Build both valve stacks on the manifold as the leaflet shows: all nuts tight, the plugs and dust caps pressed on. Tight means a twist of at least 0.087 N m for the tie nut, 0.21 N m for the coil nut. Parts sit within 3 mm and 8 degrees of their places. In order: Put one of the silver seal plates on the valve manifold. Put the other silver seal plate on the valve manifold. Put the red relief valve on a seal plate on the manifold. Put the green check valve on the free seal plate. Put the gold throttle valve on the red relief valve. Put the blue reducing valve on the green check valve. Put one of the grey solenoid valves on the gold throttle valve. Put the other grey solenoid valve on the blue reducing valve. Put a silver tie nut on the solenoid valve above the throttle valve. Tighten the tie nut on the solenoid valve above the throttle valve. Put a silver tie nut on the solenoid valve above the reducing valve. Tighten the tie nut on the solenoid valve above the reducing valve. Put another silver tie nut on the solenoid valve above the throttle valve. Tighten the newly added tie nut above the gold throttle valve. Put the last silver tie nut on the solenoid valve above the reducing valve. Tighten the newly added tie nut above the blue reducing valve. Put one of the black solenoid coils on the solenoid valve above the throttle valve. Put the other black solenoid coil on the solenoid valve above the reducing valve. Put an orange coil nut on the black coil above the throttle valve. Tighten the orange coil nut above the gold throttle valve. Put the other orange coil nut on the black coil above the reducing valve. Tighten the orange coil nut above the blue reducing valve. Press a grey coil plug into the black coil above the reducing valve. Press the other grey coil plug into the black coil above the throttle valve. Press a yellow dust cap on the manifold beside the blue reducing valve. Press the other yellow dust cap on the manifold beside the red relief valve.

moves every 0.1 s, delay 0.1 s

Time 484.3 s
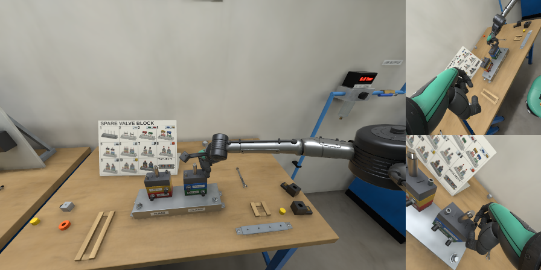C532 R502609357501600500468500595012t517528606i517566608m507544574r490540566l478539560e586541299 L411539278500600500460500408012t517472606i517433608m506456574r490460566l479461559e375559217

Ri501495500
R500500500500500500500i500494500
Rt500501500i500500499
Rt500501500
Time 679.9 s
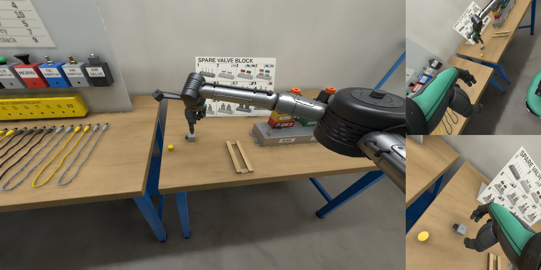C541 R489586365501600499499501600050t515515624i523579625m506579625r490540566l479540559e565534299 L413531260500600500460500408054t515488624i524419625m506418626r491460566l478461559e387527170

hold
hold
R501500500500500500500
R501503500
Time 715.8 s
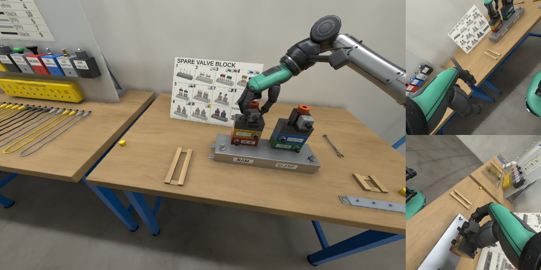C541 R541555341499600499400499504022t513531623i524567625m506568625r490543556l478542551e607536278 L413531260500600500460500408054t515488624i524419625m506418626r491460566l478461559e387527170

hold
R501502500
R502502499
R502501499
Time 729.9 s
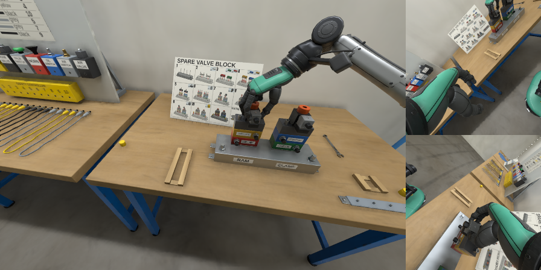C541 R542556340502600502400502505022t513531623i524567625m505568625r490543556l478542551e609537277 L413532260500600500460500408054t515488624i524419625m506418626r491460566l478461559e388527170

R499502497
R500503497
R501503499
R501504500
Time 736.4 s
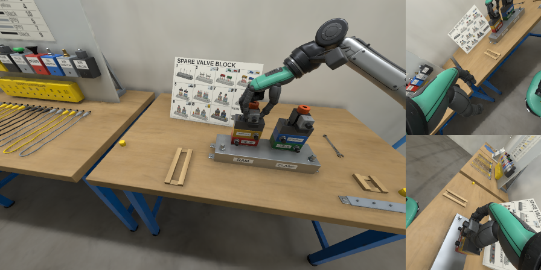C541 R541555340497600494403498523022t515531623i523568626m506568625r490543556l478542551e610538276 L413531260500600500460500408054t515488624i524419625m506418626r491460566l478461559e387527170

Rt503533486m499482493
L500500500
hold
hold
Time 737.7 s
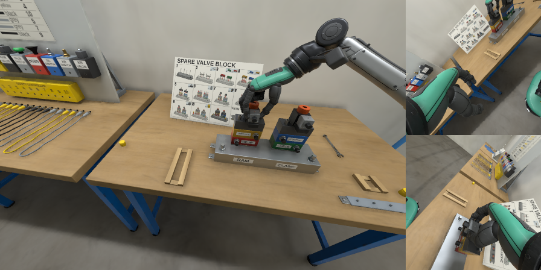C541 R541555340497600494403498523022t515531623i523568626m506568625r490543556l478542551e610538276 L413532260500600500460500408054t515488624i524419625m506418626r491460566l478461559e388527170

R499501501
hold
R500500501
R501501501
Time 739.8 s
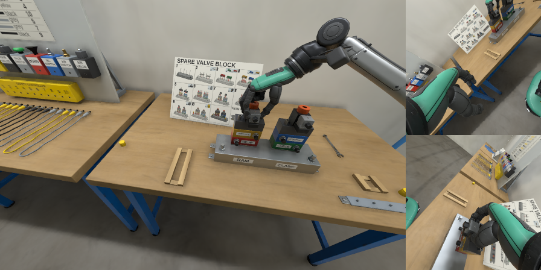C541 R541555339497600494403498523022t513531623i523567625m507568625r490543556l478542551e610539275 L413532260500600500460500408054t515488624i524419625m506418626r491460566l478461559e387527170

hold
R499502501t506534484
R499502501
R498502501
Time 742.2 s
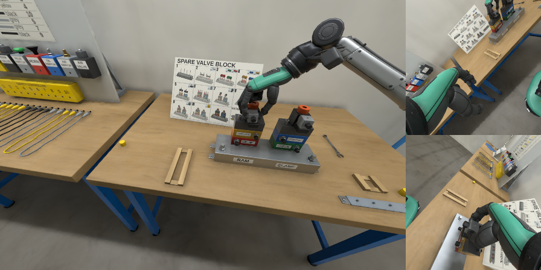C541 R540555340498600494403500524021t514532623i523568625m507568625r490543556l478542551e609539277 L413532260500600500460500408054t515488624i524419625m506418626r491460566l478461559e388527170

R500510500499499498500
R500511500499499498500
R500512500499500498500t505532486i498481494m498481492
hold
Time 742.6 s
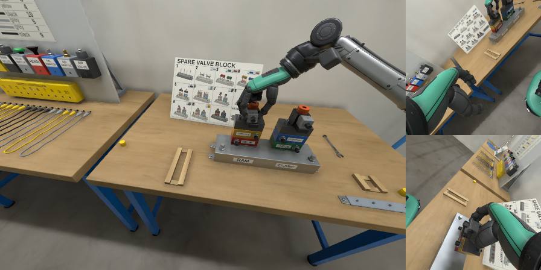C541 R540556340501600495403502523021t514532623i524568625m507569625r490543556l478542551e608539278 L413532260500600500460500408054t515488624i524419625m506418626r491460566l478461559e388527170

R501512500498500498500
R501513501498500498500
R501511501
R501508501499500499500
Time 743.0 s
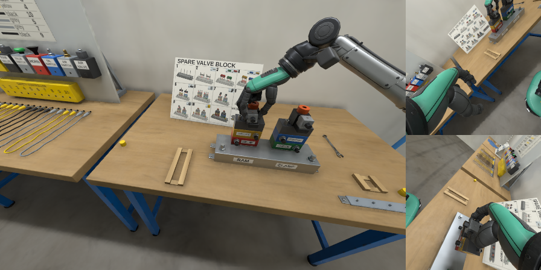C541 R540556340503600494403504524021t514532623i524568625m506569625r490543556l478542551e608538278 L413532260500600500460500408054t515488624i524419625m506418626r491460566l478461559e388528170

R501506501
R501505500
R501505500
R501504500
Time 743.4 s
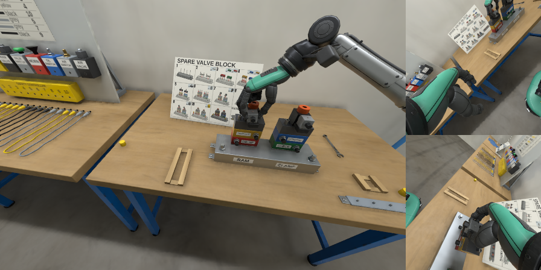C541 R540555340503600494403504524022t514532623i524568625m506569625r490543556l478542551e608538278 L413532260500600500460500408054t515488624i524419625m506418626r491460566l478461559e388527170

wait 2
R501504500
R501503500
R501502500
hold
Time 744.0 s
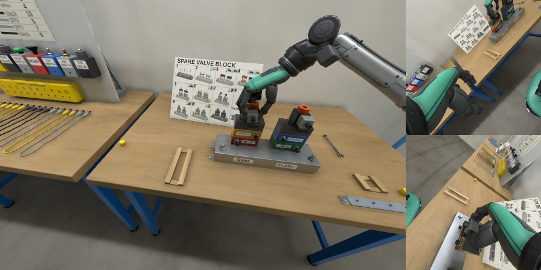C541 R540555340503600494403505524022t514531623i524568625m506568625r490543556l478542551e608538278 L413532260500600500460500408054t515488624i524419625m506418626r491460566l478461559e388527170

R501501499
R499501500
hold
R500500501
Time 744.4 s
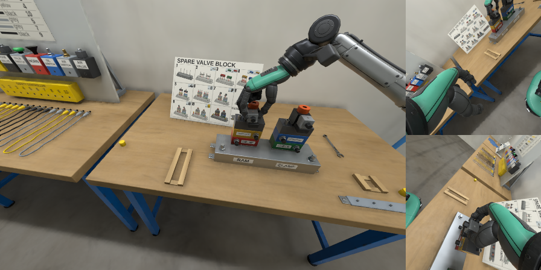C541 R540555340503600494403505524022t514531623i524568625m506568625r490543556l478542551e607538278 L413531260500600500460500408054t515488624i524419625m506418626r491460566l478461559e387527170

hold
R500502501
R500503500
R500503500
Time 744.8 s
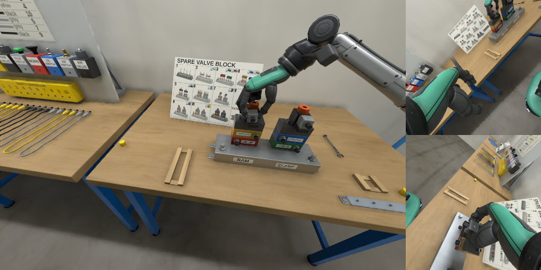C541 R540555340503600494403505523022t515531623i524568625m506568625r490543556l478542551e607538278 L413531260500600500460500408054t515488624i524419625m506418626r491460566l478461559e387527170

R500503501
hold
R501502501
R502502501
hold
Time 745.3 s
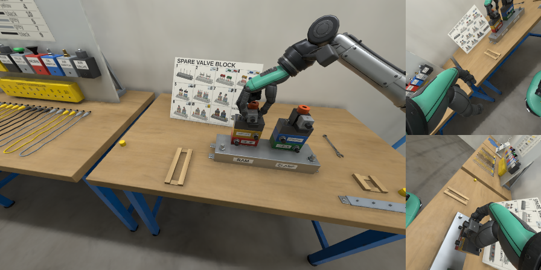C541 R540555340503600494403505523022t515531623i524568625m506568625r490543556l478542551e607538279 L413532260500600500460500408054t515488624i524419625m506418626r491460566l478461559e387527170

R502500500
R503501500
R502501500
R501500498
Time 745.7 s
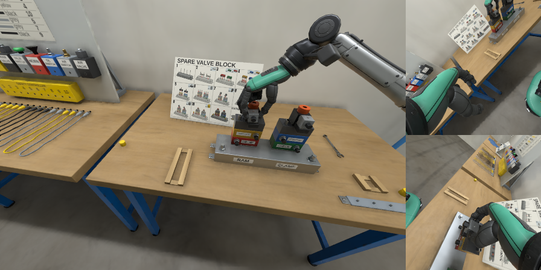C541 R540555340503600494403504523022t515531623i524568625m506568625r490543556l478542551e608538278 L413532260500600500460500408054t515488624i524419625m506418626r491460566l478461559e388527170

R500501498
R500502499
hold
R500503499
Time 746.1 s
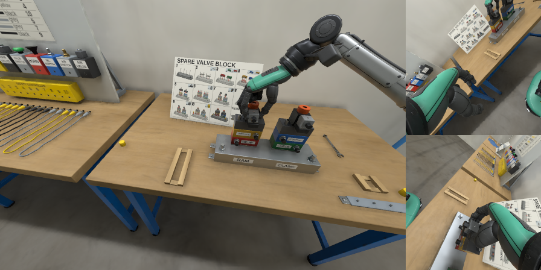C541 R540555340503600494403504524022t514531623i524567625m506568625r490543556l478542551e608538278 L413531260500600500460500408054t515488624i524419625m506418626r491460566l478461559e387527170

R499503499
R498502499
R497501499t504533485m500482493
R498502498
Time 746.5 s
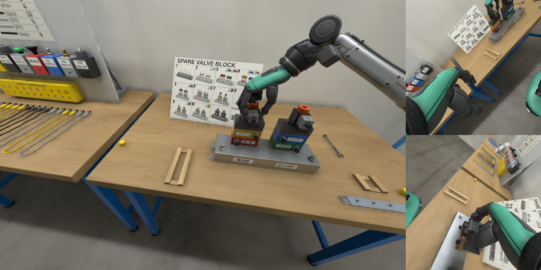C541 R540555340503600494403504524022t514531623i524567625m506568625r490543556l478542551e608538278 L413532260500600500460500408054t515488624i524419625m506418626r491460566l478461559e387527170

R497501499
R497500500
R498501500
R499500500
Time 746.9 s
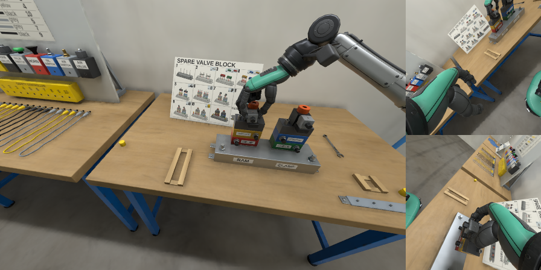C541 R539555340503600494403505524022t513531623i524567625m507568625r490543556l478542551e607538278 L413532260500600500460500408054t515488624i524419625m506418626r491460566l478461559e387527170

R500500501
R501501501
R501502500
R501503500
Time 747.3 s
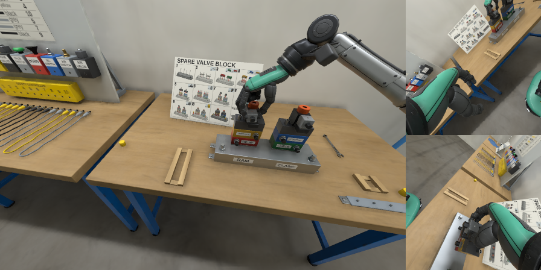C541 R539555340503600494403505523022t513531623i524567625m508568625r490543556l478542551e607538278 L413532260500600500460500408054t515488624i524419625m506418626r491460566l478461559e387527170

hold
R501503500
hold
R501501501
R502501501t506534485i497483494m498482493
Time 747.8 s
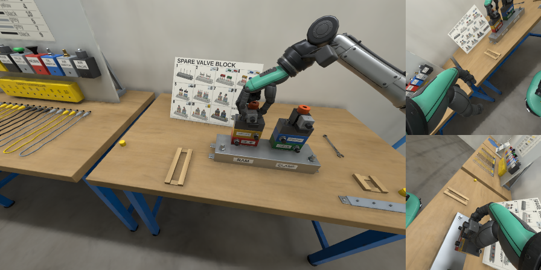C541 R539555340503600494403504523022t513531623i524567625m508568625r490543556l478542551e607538278 L413532260500600500460500408054t515488624i524419625m506418626r491460566l478461559e388527170

R501502501
R501503500
R501504501
R501505501
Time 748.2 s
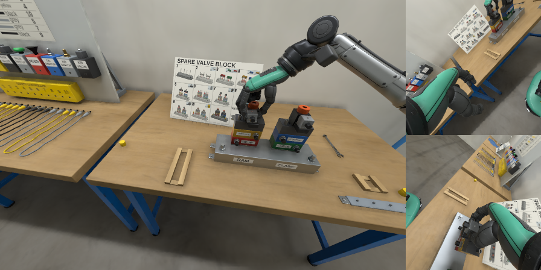C541 R539555340503600494403504523022t514531623i523567625m507568625r490543556l478542551e607538279 L413532260500600500460500408054t515488624i524419625m506418626r491460566l478461559e388527170

R501504501
R502503502
hold
hold
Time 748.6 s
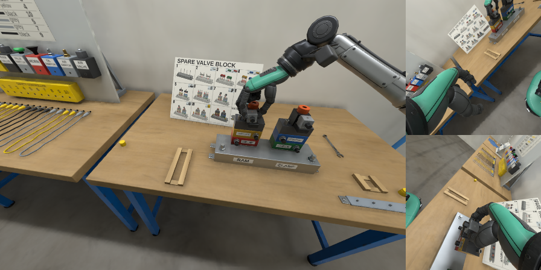C541 R540555340503600494403504523022t514531623i523568625m507568625r490543556l478542551e607538279 L413532260500600500460500408054t515488624i524419625m506418626r491460566l478461559e388527170

R501503501
hold
R501504501
R502503501
R504502502
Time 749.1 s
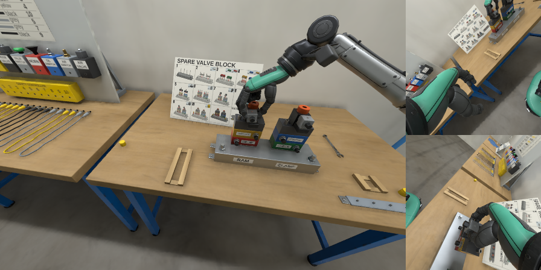C541 R540555340503600494403504523022t514531623i523568625m506568625r490543556l478542551e607538279 L413532260500600500460500408054t515488624i524419625m506418626r491460566l478461559e388527170

R504502503
R504501503
R502501501
R501502499
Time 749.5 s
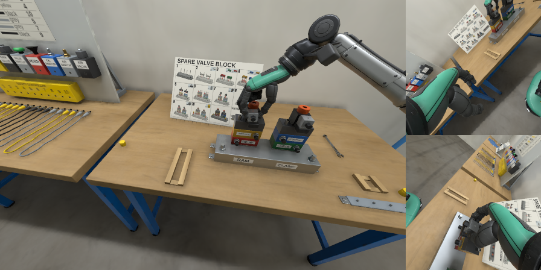C541 R540555341503600494403504523022t515532623i523568625m506568625r490543556l478542551e607538279 L413532260500600500460500408054t515488624i524419625m506418626r491460566l478461559e388527170

R501503499
R501503500
R501504500
hold
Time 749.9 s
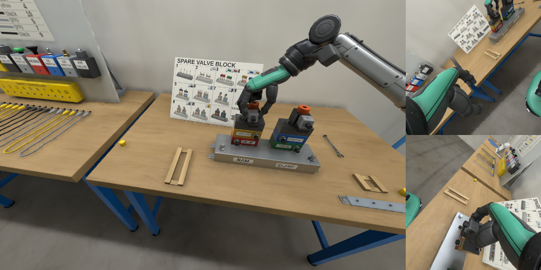C541 R540555340503600494403504523022t515532623i523568625m506569625r490543556l478542551e607539278 L413532260500600500460500408054t515488624i524419625m506418626r491460566l478461559e388527170

R502502501
R503502501
R503501500
R502500499
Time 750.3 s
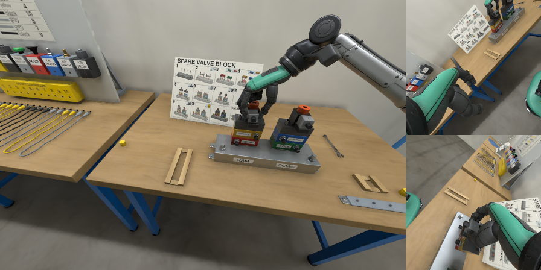C541 R541555340503600494403504523022t514532623i523568625m506569625r490543556l478542551e608538278 L413532260500600500460500408054t515488624i524419625m506418626r491460566l478461559e388527170

R502501499
R502500499
R500499499
R499500498
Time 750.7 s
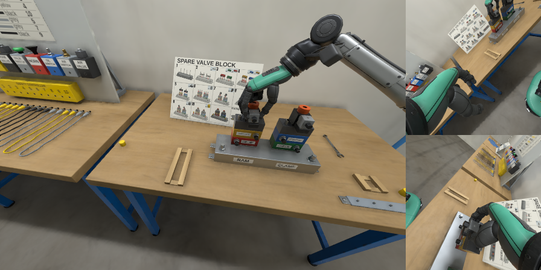C541 R541555340503600494403505523022t514532623i523568625m506569625r490543556l478542551e608538278 L413532260500600500460500408054t515488624i524419625m506418626r491460566l478461559e387527170

R499502498
hold
R500503499
R499503499
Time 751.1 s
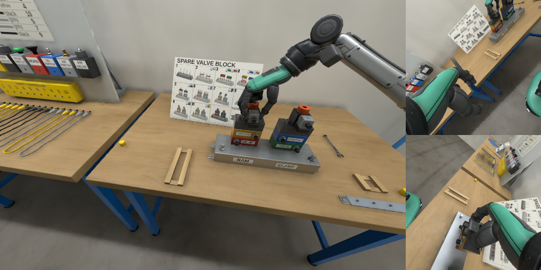C541 R541555340503600494403504524022t514532623i523568625m506568625r490543556l478542551e608539278 L413532260500600500460500408054t515488624i524419625m506418626r491460566l478461559e387527170

R498502499
R497501498
Rt504533485
R497500499
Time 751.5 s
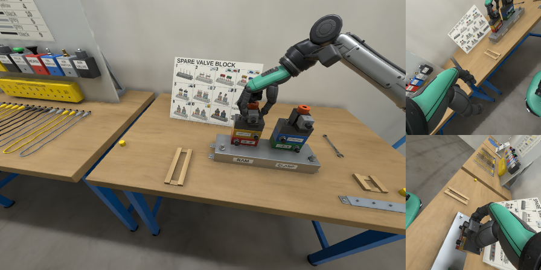C541 R540555339503600494403505524022t514531623i523568625m506568625r490543556l478542551e608539278 L413532260500600500460500408054t515488624i524419625m506418626r491460566l478461559e387527170

hold
R499501500
R500502500
R500503500
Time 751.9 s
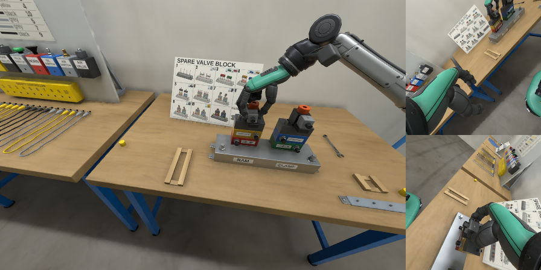C541 R540555339503600494403504524022t514531623i523568625m506568625r490543556l478542551e607539278 L413532260500600500460500408054t515488624i524419625m506418626r491460566l478461559e387527170

hold
R501503499
R500503499
R499502500
hold
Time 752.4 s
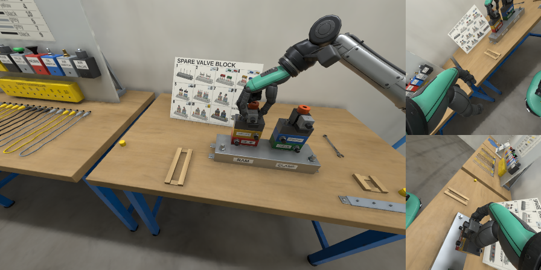C541 R540555339503600494403504524022t513531623i523568625m506568625r490543556l478542551e608539278 L413532260500600500460500408054t515488624i524419625m506418626r491460566l478461559e387527170

R499501500
R498500501
hold
R498500501
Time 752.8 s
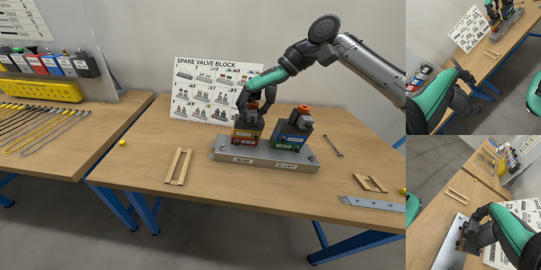C541 R539555340503600494403505524022t513531623i523568625m506568625r490543556l478542551e607539278 L413532260500600500460500408054t515488624i524419625m506418626r491460566l478461559e387527170

R499499501i499483495
R500501501
R501502500
R501503500
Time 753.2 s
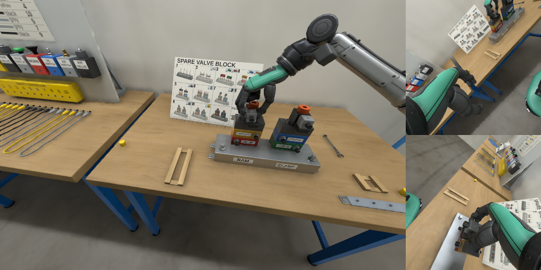C541 R539555340503600494403505523022t514532623i524568625m507569625r490543556l478542551e607539279 L413532260500600500460500408054t515488624i524419625m506418626r491460566l478461559e387527170

hold
hold
R500500500
hold
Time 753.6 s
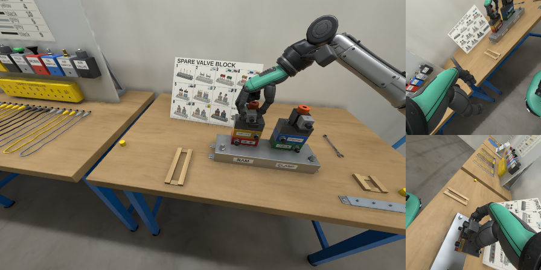C541 R539555340503600494403504523022t514532623i524568625m507569625r490543556l478542551e607539279 L413532260500600500460500408054t515488624i524419625m506418626r491460566l478461559e387527170

R501500500
R501499500
hold
R500499500
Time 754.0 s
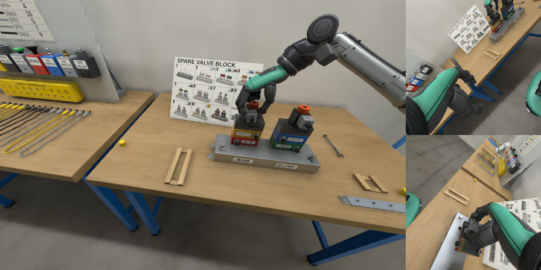C541 R539555340503600494403505524022t514531623i524568625m507569625r490543556l478542551e607539279 L413532260500600500460500408054t515488624i524419625m506418626r491460566l478461559e387527170

hold
hold
R500494500
R500489500
R500487500
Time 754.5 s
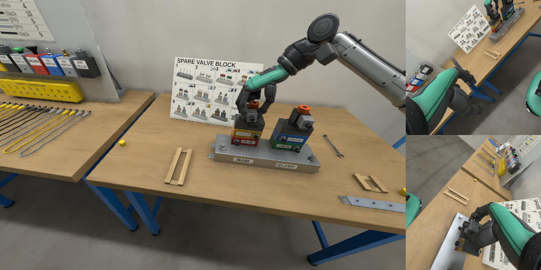C541 R539553340503600494403504524022t514531623i524568625m507569625r490543556l478542551e606538279 L413531260500600500460500408054t515488624i524419625m506418626r491460566l478461559e387527170

R500488500
R500488500
R500490500
R500494499
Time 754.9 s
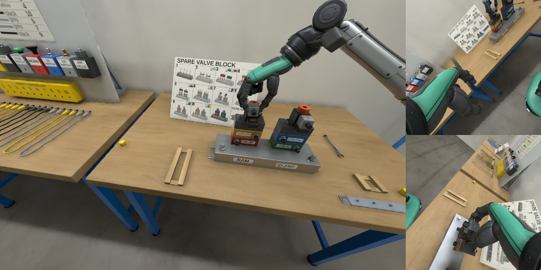C541 R539548340503600494403504524022t514531623i524568625m507569625r490543556l478542551e605536280 L413532260500600500460500408054t515488624i524419625m506418626r491460566l478461559e387527170

Rt505533484m499481492
hold
hold
R500501500500500501500
R502503500500499502500
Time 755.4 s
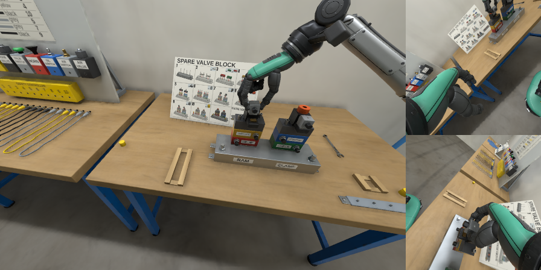C541 R539548340503600494403504523022t514532623i524568625m507569625r490543556l478542551e605536280 L413532260500600500460500408054t515488624i524419625m506418626r491460566l478461559e387527170

R503504500501499504500
R503505500501499504500
R503505499501499504500
R503505499500499504500
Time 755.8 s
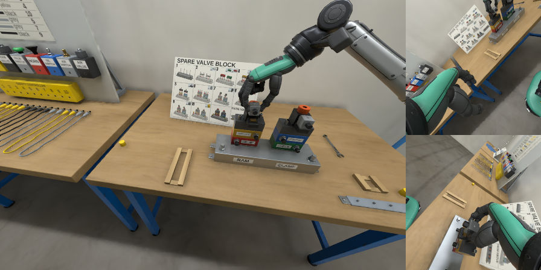C541 R540549340498600495402499522022t514532623i524568625m507569625r490543556l478542551e607538278 L413532260500600500460500408054t515488624i524419625m506418626r491460566l478461559e387527170

R503505499500499504500
R503504500501499504500
R503505500501499504500
R503504499500499504500
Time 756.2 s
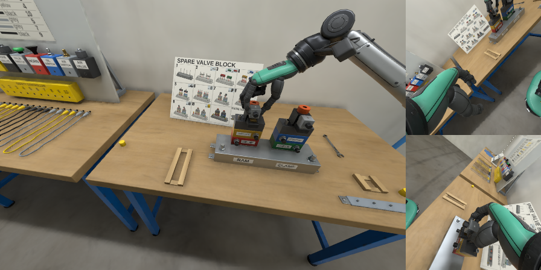C541 R541552340493600496402494521022t514532623i524568625m507569625r490543556l478542551e609540276 L413532260500600500460500408054t515488624i524419625m506418626r491460566l478461559e387527170

R502505499500500503500
R501505500500500502500
R500506500
R499505501
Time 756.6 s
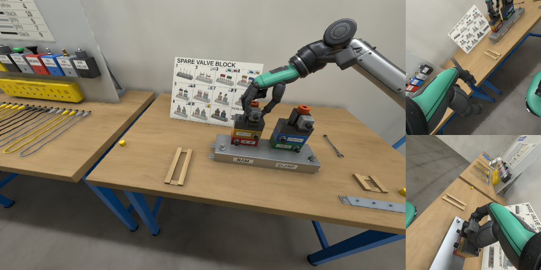C541 R541554340489599496403490520022t514532623i524568625m507569625r490543556l478542551e610541275 L413532260500600500460500408054t515488624i524419625m506418626r491460566l478461559e387527170

R499504501
R500503500
R500504500
R500505500
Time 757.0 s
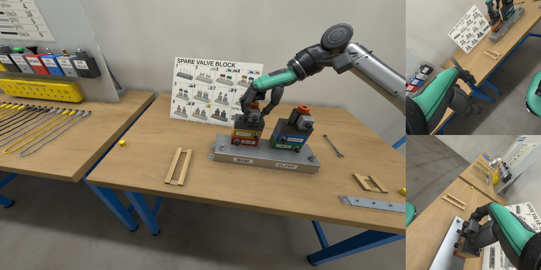C541 R541555340488599496403490520022t514532623i524568626m507569625r490543556l478542551e610542275 L413532260500600500460500408054t515488624i524419625m506418626r491460566l478461559e387527170

R500506500
R501507500
R501509500
R500510500
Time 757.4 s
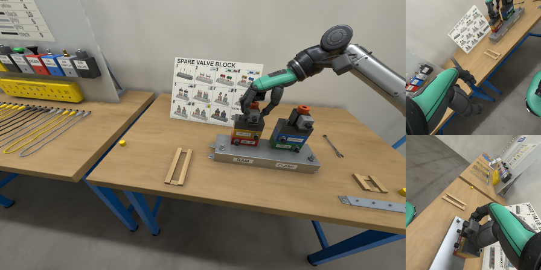C541 R541555340488599496403489520021t514532623i525568626m507569625r490543556l478542551e611542275 L413532260500600500460500408054t515488624i524419625m506418626r491460566l478461559e388527170

R500511500
R500512500
R501513500t505530487i497480493
R501514501
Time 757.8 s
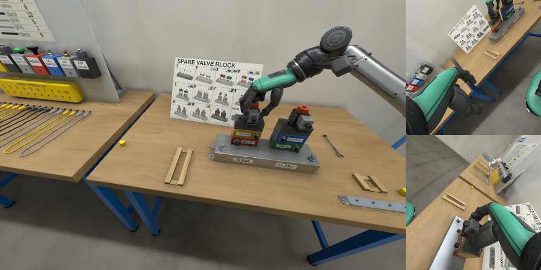C541 R541556340488599497403489520021t514534622i525569626m507570626r490543556l478542551e611542275 L413532260500600500460500408054t515488624i524419625m506418626r491460566l478461559e388528170

R501515501
R501515501
R501501502500500500500
R501501501499500500500
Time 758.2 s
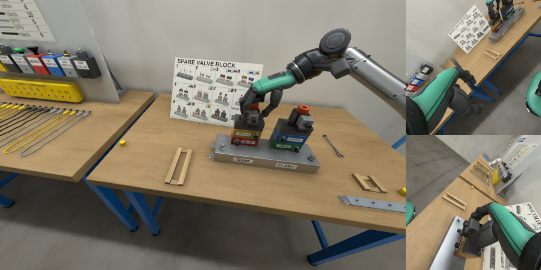C541 R541556341488599497403489520021t514534622i525569626m507571626r490543556l478542551e611542275 L413532260500600500460500408054t515488624i524419625m506418626r491460566l478461559e388528170

hold
hold
hold
hold
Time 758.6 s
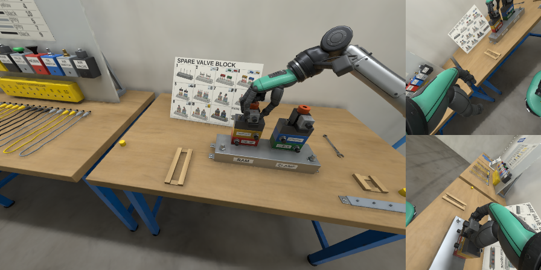C541 R541556340488599496403489520022t514533622i525569625m507570626r490543556l478542551e611542275 L413531260500600500460500408054t515488624i524419625m506418626r491460566l478461559e388527170

R500503500499500499500
hold
R501503500t505531486i497481494
hold
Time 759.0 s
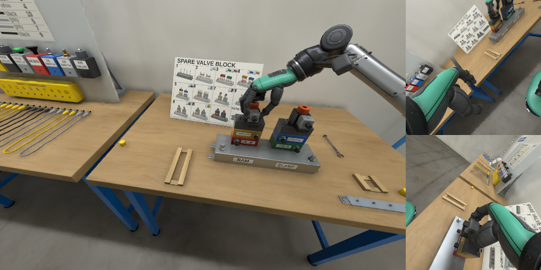C541 R541555340489599496403490520022t514533622i525568625m507570625r490543556l478542551e610542275 L413532260500600500460500408054t515488624i524419625m506418626r491460566l478461559e387527170

hold
R501504500
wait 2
R501503501
hold
R502502500
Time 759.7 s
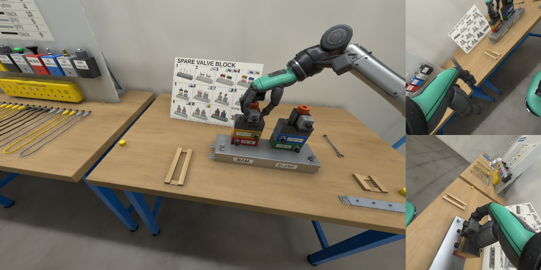C541 R541555340489599496403490520022t514533622i525569625m507570625r490543556l478542551e610542275 L413532260500600500460500408054t515488624i524419625m506418626r491460566l478461559e388527170

R502501499
R501502499
R499501499
R498500500 L500500500
